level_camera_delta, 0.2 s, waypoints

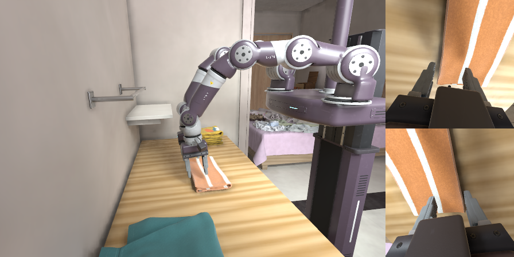R -19 379 897, 9 100 2, -98 10 -15, 56. L 9 378 736, 10 99 -2, 98 -10 15, 56. Base. Camera 1212, -1 26 96, 100 3 0

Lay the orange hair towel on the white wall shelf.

R517493497500500502500 L515494508500500503500 B500500500
